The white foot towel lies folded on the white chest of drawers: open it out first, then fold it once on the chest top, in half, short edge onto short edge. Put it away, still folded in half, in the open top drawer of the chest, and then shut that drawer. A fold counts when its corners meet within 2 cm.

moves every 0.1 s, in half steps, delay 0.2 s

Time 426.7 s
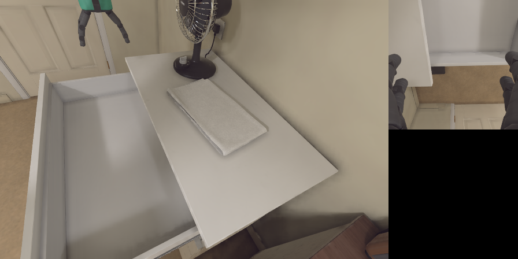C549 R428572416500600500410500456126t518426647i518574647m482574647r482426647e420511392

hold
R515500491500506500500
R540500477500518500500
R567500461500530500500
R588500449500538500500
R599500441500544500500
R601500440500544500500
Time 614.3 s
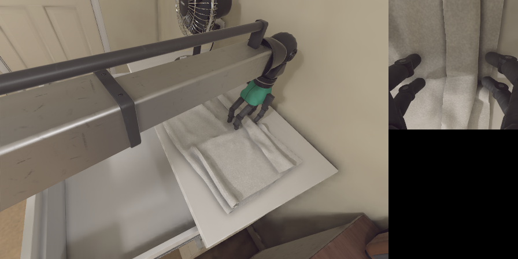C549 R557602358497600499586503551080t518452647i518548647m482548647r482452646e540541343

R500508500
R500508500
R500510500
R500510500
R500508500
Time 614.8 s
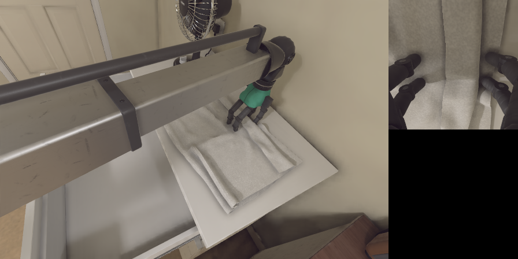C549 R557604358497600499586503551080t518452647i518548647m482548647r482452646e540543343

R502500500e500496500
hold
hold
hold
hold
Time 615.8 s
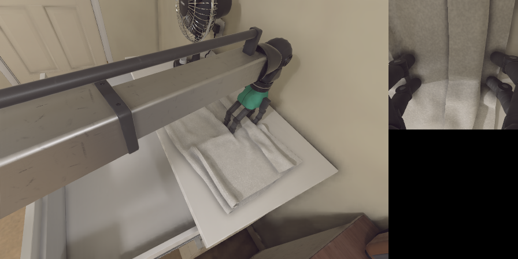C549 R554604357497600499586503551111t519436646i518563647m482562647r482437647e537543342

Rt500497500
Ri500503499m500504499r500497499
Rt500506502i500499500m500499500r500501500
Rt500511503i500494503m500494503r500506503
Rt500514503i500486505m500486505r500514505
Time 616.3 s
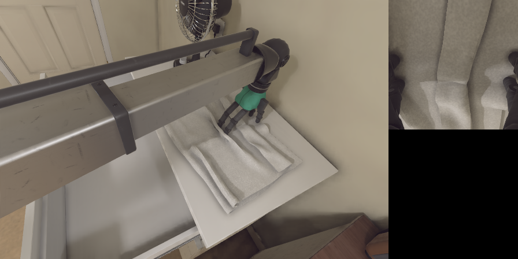C549 R553605356497600498586504551126t519427645i518576644m482577645r482424645e536543341

Rt500515502i500480506m500480506r500519506
Rr500516504
hold
Rm500489503r500508502
hold
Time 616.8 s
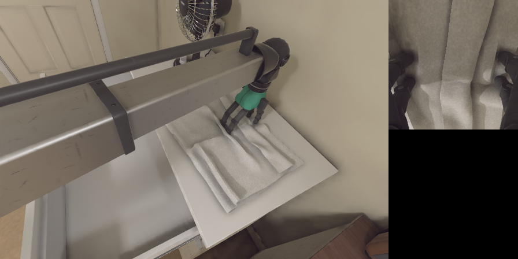C549 R553604356498600499586502551105t519443648i518564649m482565649r482438650e536543341

Rt500503500i500490502m500490502r500508501
Rt500501500i500494501m500493501r500505500
R500496500t500499500i500497500m500496500r500501499e506494500
R500492500t500498499i500499499m500499499r500499499e506488500
R500492500t500498499i500501499m500501499r500498499e506490502
Rr500498499
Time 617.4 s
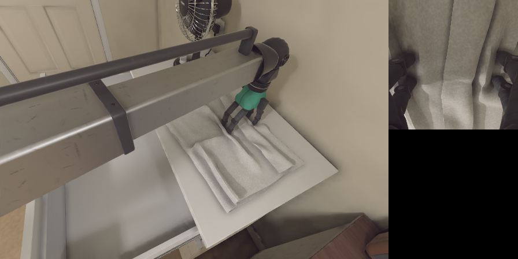C549 R553604356498600499586503551101t519444648i518561649m482562649r482439649e536542341

Rt500492499i500505498m500505498r500495498
Rt500493500
Rt500494500i500504499
Rt500496500
Ri500501500
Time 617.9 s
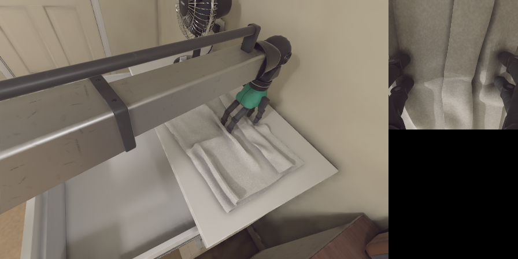C549 R553603356497600498586504551114t519436647i518566647m482566647r482434647e536541341

hold
hold
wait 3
R500498500
hold
hold
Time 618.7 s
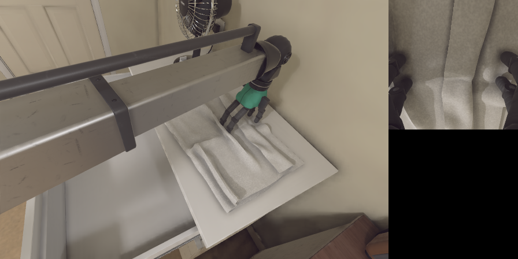C549 R553603356497600498586504551118t519433647i518567647m482567646r482433647e536541341

hold
R512500507500500498500t500508500i500493500m500492500r500508500
R525500514502500498500t500513500i500488500m500487500r500512500
R536500523502500498500i500489500m500488500r500512500
R544500525502500496500t500507500i500489500m500488500r500512500
R546500528502500496500t500504500i500488500m500488500r500512500
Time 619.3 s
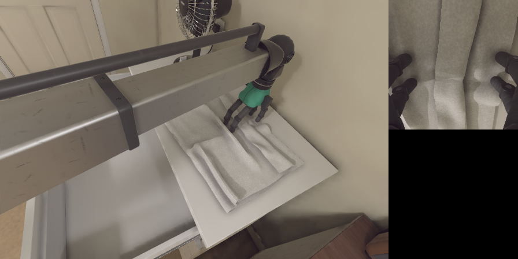C549 R558603359498600499586502551097t519444647i518557647m482556646r482444647e540541344

R548500528502500496500t500504500i500488500m500488500r500512500
R548500530504500496500t500506500i500488500m500489500r500511500
R546500528504500496500t500508500i500495500m500495500r500505500
R536500521502500496500t500509500i500495500m500496500r500504500
R525500514t500509500
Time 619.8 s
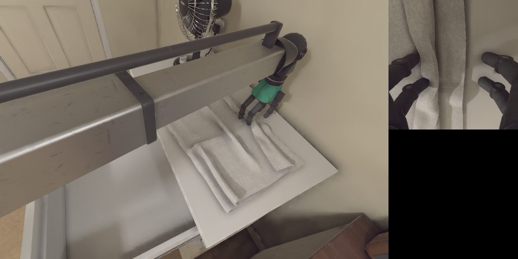C549 R571603367501600502586498551072t519453647i518541647m482540646r482459647e551541350

R512500507t500499500i500494500m500494500r500506500
Rt500503499i500487498m500486498r500514498
R500500500t500508499i500482497m500481497r500519497
Rt500510499i500485497r500516497
Rt500507499i500491499m500491499r500509499
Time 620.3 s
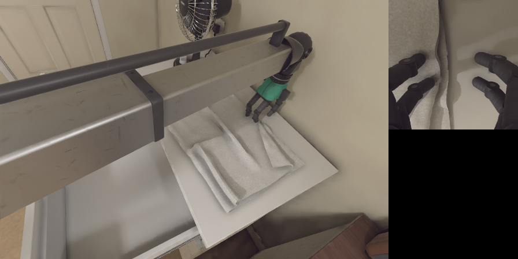C549 R575603369502600502586497551051t519462646i518528645m482527645r482472645e554541352

Rt500504500m500496501r500504501
Ri500499501m500499501r500501501
Rm500500501r500500501
Rt500501501m500500501
Ri500500501
Ri500501501m500501501r500499501
R500492500r500500501e498492500
R500478500i500500501e498478500
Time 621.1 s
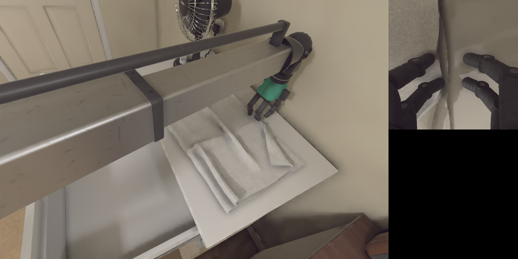C549 R575603369502600502586497551034t519470647i518520645m482519646r482480645e554541352

R500464500e498464500
R500458500t500498500i500511501m500512501r500488501e498460498
R500466500t500492500i500517500m500518500r500482500e498466498
R500518500m500516500r500484500e500504500
Re500532500
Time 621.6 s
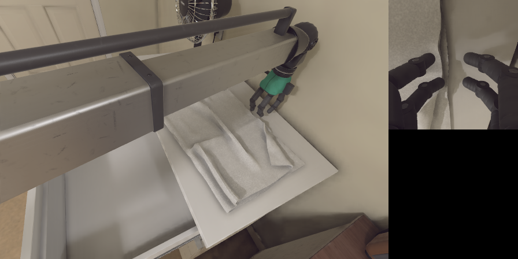C549 R575595369502600502586497551041t519469647i518526647m482525647r482475647e554533352

hold
hold
hold
R500494500
R500484500e500484500
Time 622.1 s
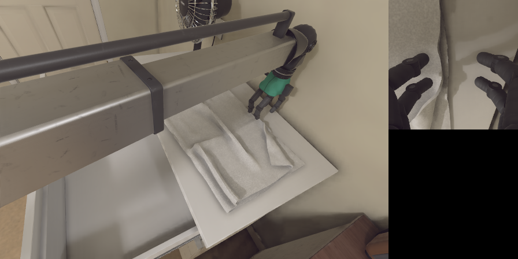C549 R575598369502600502586497551059t519462647i518538646m482538646r482463646e554537352

R500474500e500474500
R500474500e500474500
R500484500e500484500
R500496500
hold
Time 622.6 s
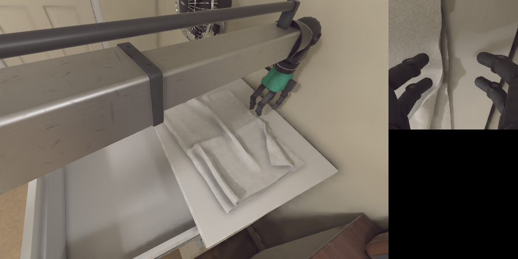C549 R575593369502600502586497551059t519462647i518538646m482538646r482462646e554531352

hold
hold
R492500471t500507500i500493500m500493500r500507500
R485500439500498500500t500512500i500488500m500488500r500512500
R477500406498496502500t500512500i500488500m500488500r500512500
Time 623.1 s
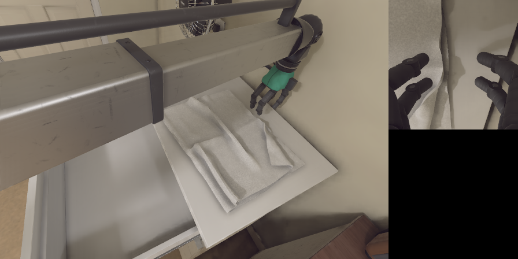C549 R574593367502600502586497551057t519464647i518537646m482537646r482464646e553531350

R470500389t500512500i500488500m500488500r500512500
R469500379498498502500t500511500i500488500m500488500r500512500
R469500377498496502500t500503499i500496499m500496499r500504499
R469502379t500507498i500490497m500490497r500510497
R471500385498498502500t500501500i500499500m500499500r500501500
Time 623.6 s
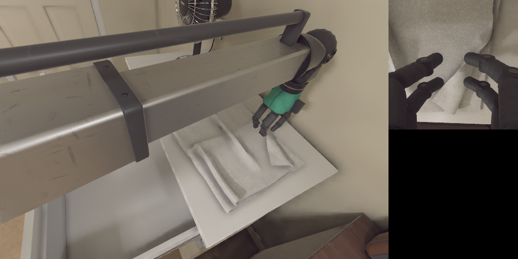C549 R567593337501600501584499554022t519482647i518519646m482519646r482481646e545532322

R477498408498498502500t500504499i500495499m500495499r500505499
R485500439t500500501i500501502m500501502r500499502
R492500469500498500500t500501500i500499500m500499500r500502500
Rt500504499i500494498m500494498r500506498
Rt500501500i500498500m500498500r500502500
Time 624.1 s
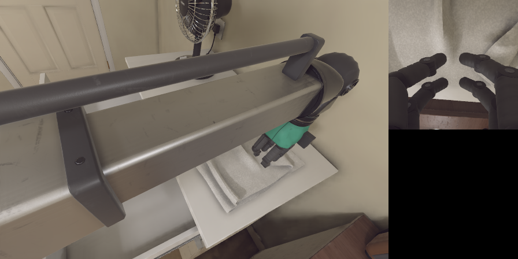C549 R561593315500600501583499556016t519484646i518516646m482516646r482484646e540532302

Rt500503499i500494498m500494498r500505498
R500500500t500497501i500503502m500503502r500496502
R500510500e502510502
R500526500e502526500
R500540500e502538502
R500542500i500501500m500501500e502542502
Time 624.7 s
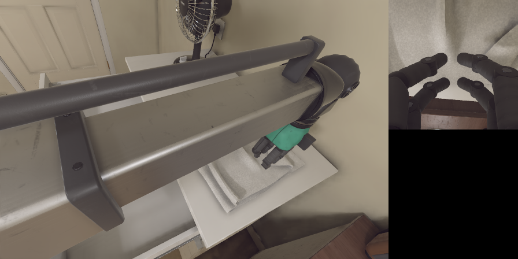C549 R561595315500600500583500556014t519484646i518514646m482514646r482485646e540534302

R500534500e502534502
R500518500e502518502
hold
R500498500
hold
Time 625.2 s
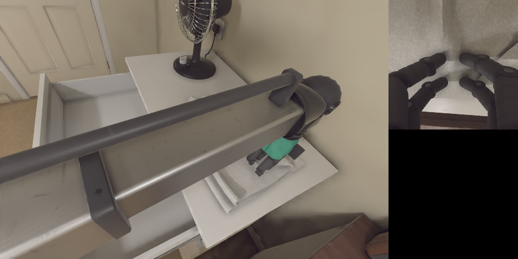C549 R561603315500600500583500556016t519484646i518516647m482516647r482484647e540541302

hold
R509500511
R520500522
R534500531
R544500533
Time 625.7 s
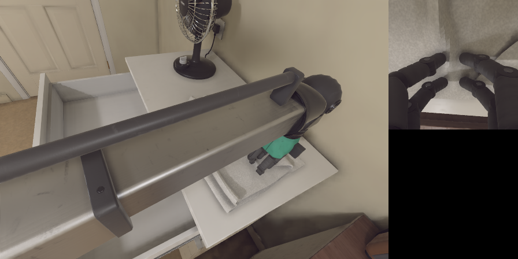C549 R563603317500600500583500556016t519484646i518516647m482516647r482484647e542541304

R550500532
R554500526
R554500522
R557500520
R557498518
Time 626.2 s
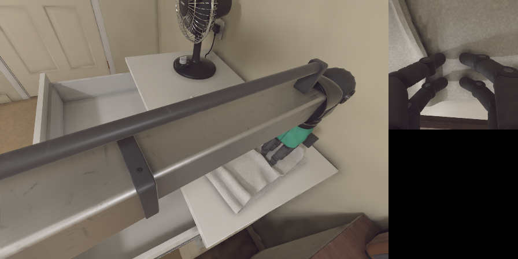C549 R577603325500600500583500556016t519484646i518516647m482516647r482484647e556541312

R557500516
R557500514
R555500510
R546500506
R532500502
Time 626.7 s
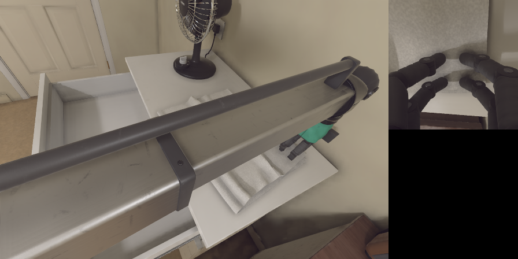C549 R593603330500600500583500556016t519484646i518516647m482516647r482484647e571541317

hold
R504500498
hold
R500500500
hold
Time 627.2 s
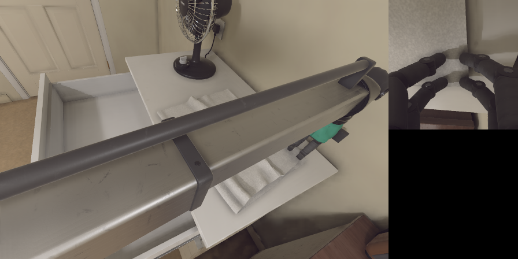C549 R597603330500600500583500556016t519484646i518516647m482516647r482484647e575541317

R500490500e500490502
R500474500e502472502
R500458500e502462502
R500452500e502456502
R500454500e502456502
R500464500e502464502
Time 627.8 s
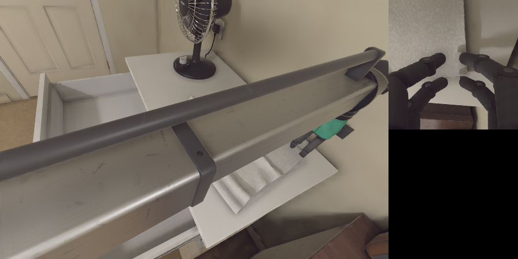C549 R597596330500600500583500556016t519484646i518516647m482516647r482484647e575533317

hold
R500498500
hold
hold
R484500525t500493500i500508500m500508500r500492500
